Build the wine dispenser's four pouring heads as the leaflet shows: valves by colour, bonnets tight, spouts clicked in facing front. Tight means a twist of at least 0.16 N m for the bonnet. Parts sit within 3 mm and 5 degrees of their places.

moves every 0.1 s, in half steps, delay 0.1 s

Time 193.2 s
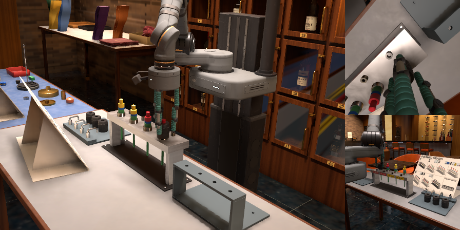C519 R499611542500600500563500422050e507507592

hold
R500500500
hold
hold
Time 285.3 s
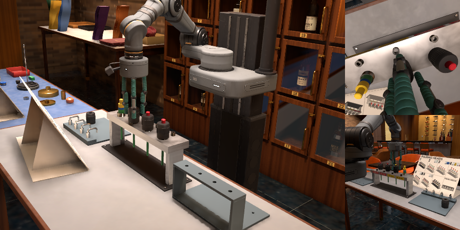C519 R472610578500600500589500454052e500518626

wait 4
R500502500
hold
hold
hold
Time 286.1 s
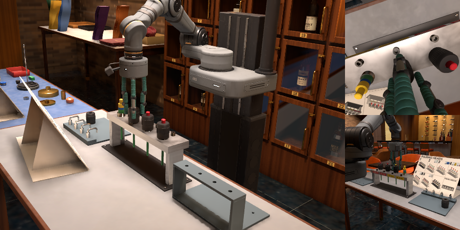C519 R472611578500600500589500454052e500518626

R500490500500496500500
R500476502500490500500
R500460502500484502500
R500448502500478500500
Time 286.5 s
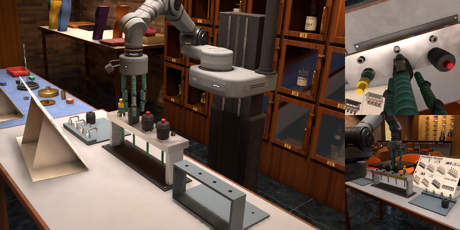C519 R472606578500600500592500461052e500515627

R497442503500476500500
R490446511500476500500
R476468535502470500500
R463490559502462500500
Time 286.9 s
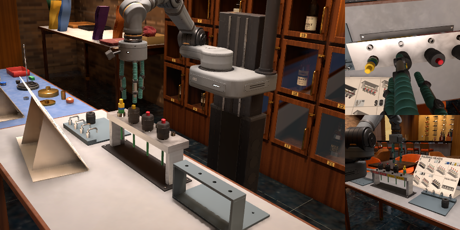C519 R469595581500600500598500480052e500509631

R453502574500460500500
R446502580500458500500
R446504580500458500500e482498544
R447504577500458500500e482502542
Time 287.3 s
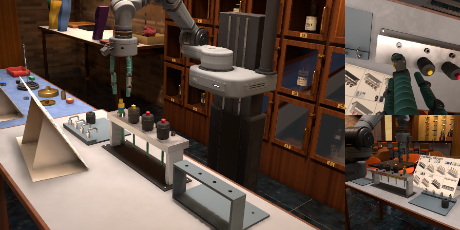C519 R460595596500600500600500508052e497506638

R448504581502456500500
R447502583502456500500
R448502581500458500500
R450502581500458502500
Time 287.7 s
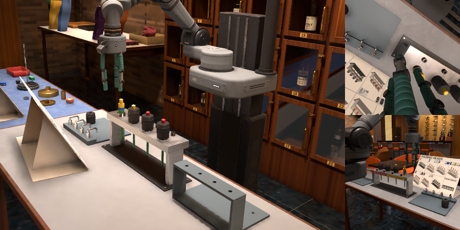C519 R448596614500600500592500540052e493506648

R448504581500458502500
R446504582500456500500
R444506582502456500500
R444506582502458501500e471516534
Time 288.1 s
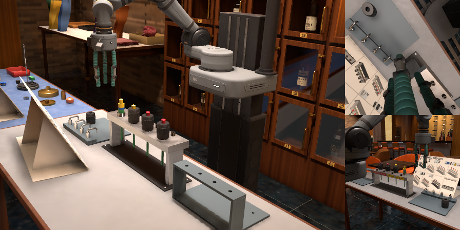C519 R435597634501600500571500571052e486506658

R446504582500458502500e470518536
R449500583500456502500e468516537
R448500581500456500500
R445504578500456502500
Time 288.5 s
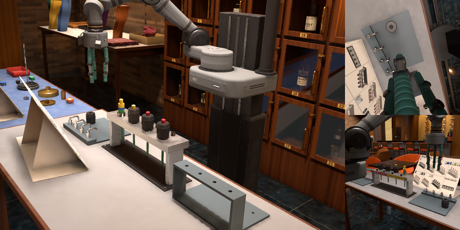C519 R423597653501600500544500590052e479510667

R450514570500456502500
R459528560502456501500
R473552540502462501500
R483574521500470502500
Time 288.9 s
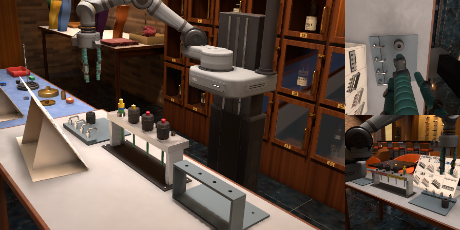C519 R414604665500600500514500599052e471516672

R492582508500474502500
R497582505500476502500e486546503
R500582500500478502500
R500578498500478502500
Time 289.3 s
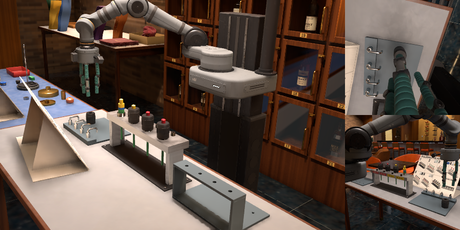C519 R413622667500600500495500600052e467526673

R500566498500484500500
R500554500498492500500
R500550500
R500548500500500502500
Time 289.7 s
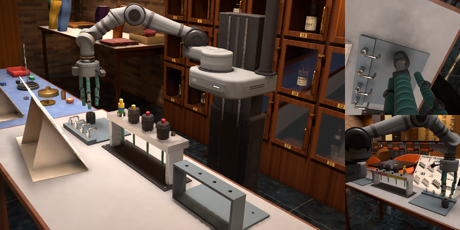C519 R413634667501600500487500599052e465531672

R500548500
R500546498
R500538500e496530501
R499526502e499524502
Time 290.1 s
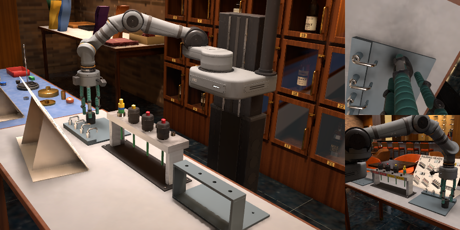C519 R413645666500600500487500599052e462540672

R500514502
hold
hold
hold
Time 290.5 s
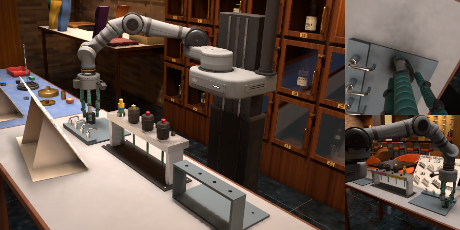C519 R413647667500600500487500599052e462541672

hold
R498502499500500500484
hold
hold
hold
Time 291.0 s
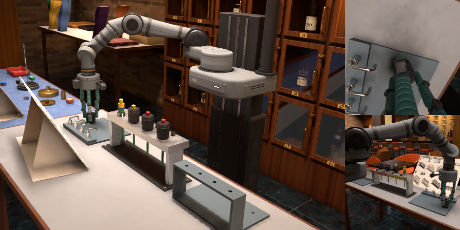C519 R413647667500600500487500599043e462541672

hold
hold
R500500500500500500493
R500500500500500500504
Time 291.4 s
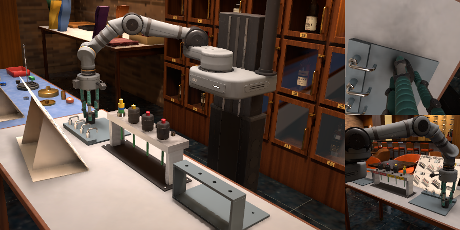C519 R413648667500600500487500599042e462541672

hold
hold
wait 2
R500488502
R500476502
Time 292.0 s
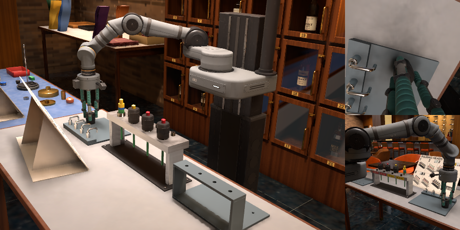C519 R413647667500600500487500599042e462541672

R500460500
R501450498
R501444498
R502442500500496498500
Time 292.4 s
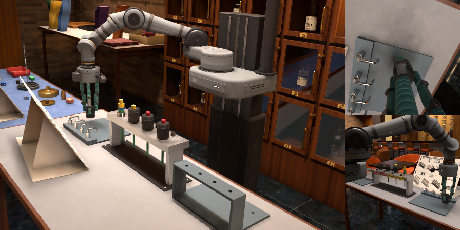C519 R413638667499600500487500599042e464536672

R500438500500482498500
R500430500500466500500
R498418500500454500500
R498408500502446500500
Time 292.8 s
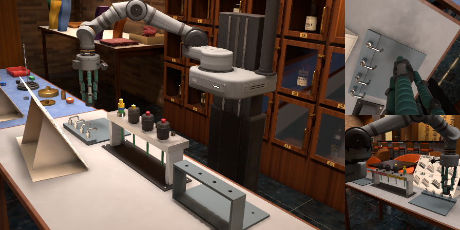C519 R413623667499600500469500595042e467526673

R498406500501444498500e514460499
R502406500501444498500e514464499
R507406494500442498500
R515412484500440498500
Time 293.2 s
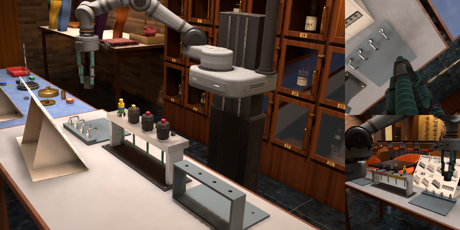C519 R413602667499600500432500574042e470516672

R523432467502438500500
R530456453502436500500
R538478437500436498500
R545490423500436498500
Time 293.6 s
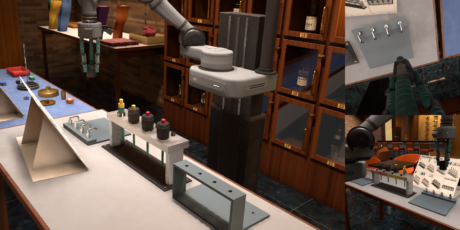C519 R420589657499600500404500528042e477506667

R548498420500438500500
R550500419500438500500
R552500421500436498500e529492468
R550500419500436498500
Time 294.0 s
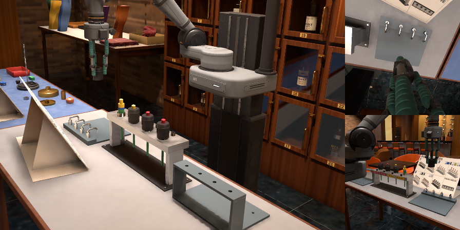C519 R431588639499600500402499480042e485502660

R548498420500438498500
R549496418500438498500
R551498417500438500500
R551500417500438500500
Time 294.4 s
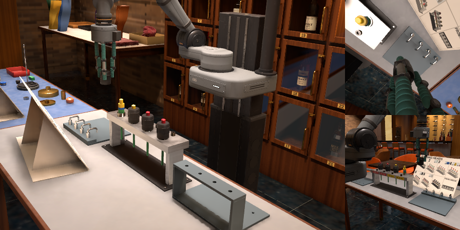C519 R440588623500600500419500441042e489500654

R550498419500438498500
R550498419500438498500
R547498424500442500500
R543500434500448500500
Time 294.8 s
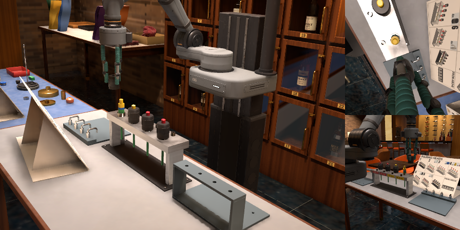C519 R453588603500600500460500408042e494498643

R531504451498456499500e506508476
R517510471498464499500
R509520487500464498500
R504532493500462500500
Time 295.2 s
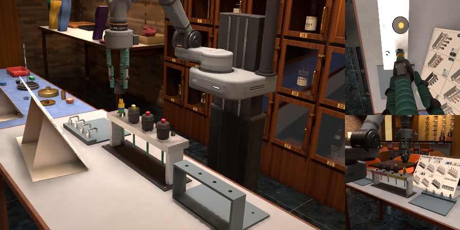C519 R457589596500600500486500401042e495499639

R503536495498466500500
R502534500498472500500
R500530502500484500500
R500530502
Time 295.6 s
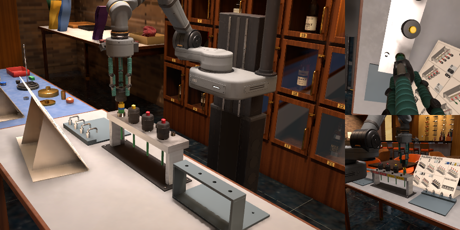C519 R458597595500600500510500401042e494501637

R500530502
R500530502
R500526500
R502520500
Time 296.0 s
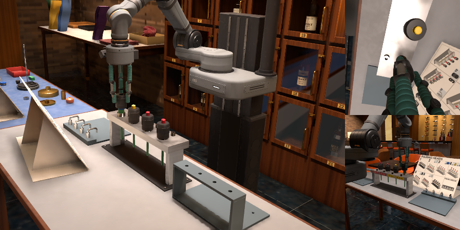C519 R458604596500600500511500401042e492504635

hold
R500502500
hold
hold
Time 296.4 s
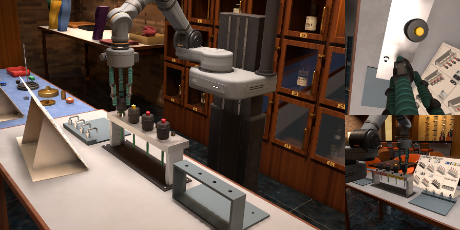C519 R458606595500600500511500401042e492504635

R498502500
R496504501
R496506501
R498506500
R500508502
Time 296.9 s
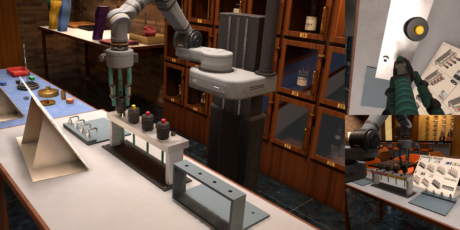C519 R458607596500600500511500401042e491505635

R500510502
R500510500
R500508498
R500508498
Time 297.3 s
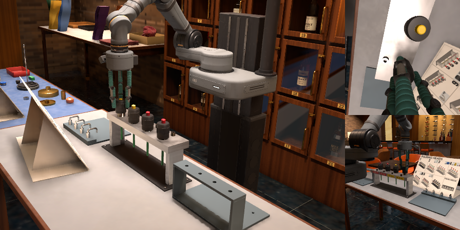C519 R458609596500600500511500401042e491506635

R500512498
hold
hold
R501508498500498502500
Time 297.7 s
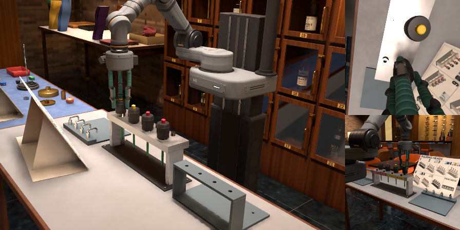C519 R458609596501600500511500401042e491506635

R501506498500500502500
R501504498500508500500
R501504498500518500500
R502504500500526500500
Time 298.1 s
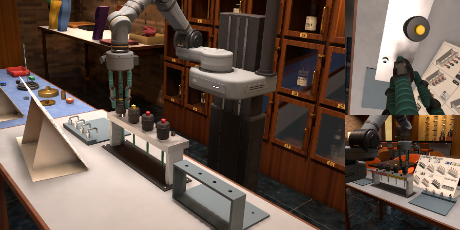C519 R458609596500600500505500400042e491506634

R500500500500530500500
R500500500500532500500
R500502500500530500500
R500502500500526500500
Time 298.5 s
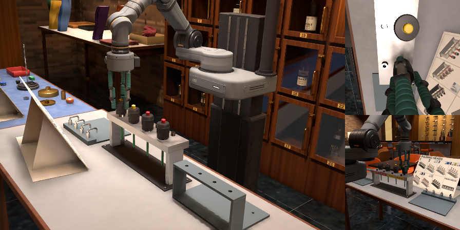C519 R458609596500600500482500402042e491506634

R500504500500522500500
hold
hold
hold
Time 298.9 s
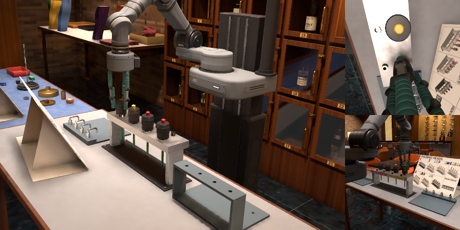C519 R458609596500600500472500404042e491506634

R500504500500522500500
R500504500500548500500
R500504500500574500500
R500504500500592500500
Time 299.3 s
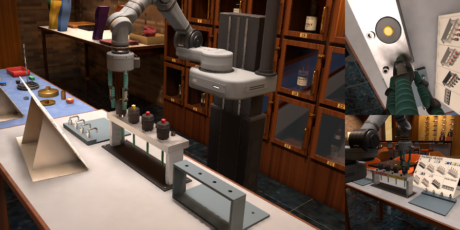C519 R458609596500600500450500414042e491506634

R500504500500602500500
R500504500500602500500
R500504500500602500500
R500504500498604500500
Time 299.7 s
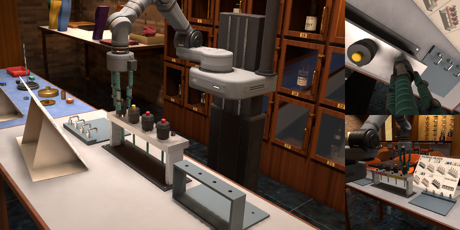C519 R458609596500600500404500472042e491506634

R500504500498604500500
R500504500500602500500
R500504500500604500500
R500504500498604500500
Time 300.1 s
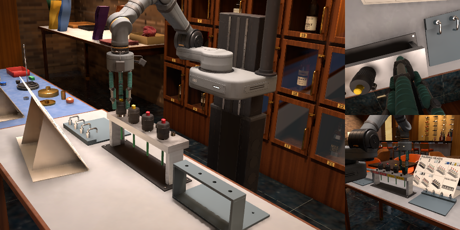C519 R458609596500600500418500557042e491507634

R500504500498604500500
R500504500500604500500
R500504500500602500500e516532513
R500502500500602500500e516536515
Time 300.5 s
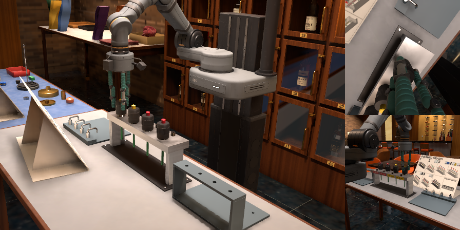C519 R458609596500600500482500598042e493510636

R500502502500602500500
R500502500500604500500
R500502500500602500500
R500502500500602500500
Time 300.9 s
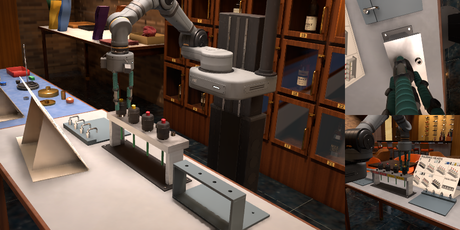C519 R458610596500600500556500583042e493512636

R500502500500604500500e505512503
R500502500500602500500e505514503
R500502500500602500500e505512503
R500502500500604500500e504510501
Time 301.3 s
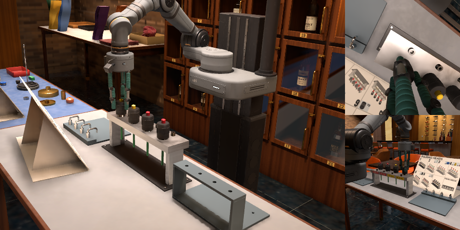C519 R458610596500600500596500528042e494514637

R500502500500604500500e502502501
R500502500500598500500e500498500
R500502500500580500500
R500502500500558500500
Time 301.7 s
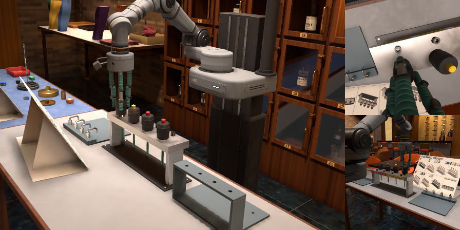C519 R458610596500600500586500449042e495515637

R500502500500532500500
hold
hold
R500500500500500500515
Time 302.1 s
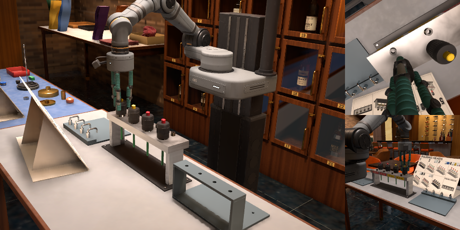C519 R458610596500600500578500437042e495515637

R500500500500496500508
R500500500500476500500
R499500502500452500500
R500500500500422500500
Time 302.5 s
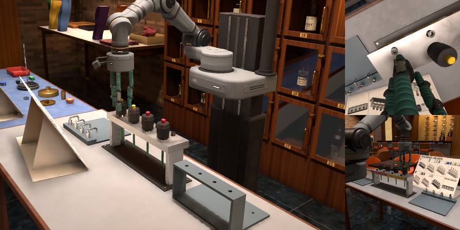C519 R458610596500600500585500448050e495515637

R500500498500400500500
R500500500500392500500
R500500500500392500500e498496499
R500500500500392500500e500498500
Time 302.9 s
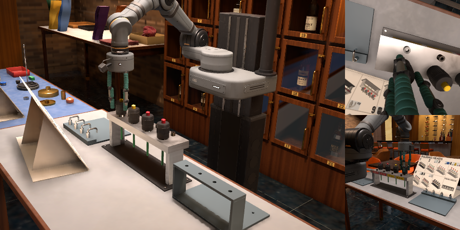C519 R458610596500600500596500529050e494513637

R500500500500390500500
R500500498500390500500
R500500500500392500500
R500500500500392500500
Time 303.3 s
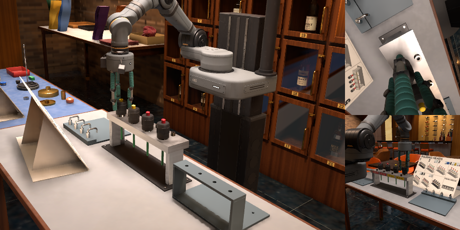C519 R458610595500600500543500590050e493511636

R500500500500390500500
R500500500500390500500e500498500
R500500500500392500500
R500500500500392500500
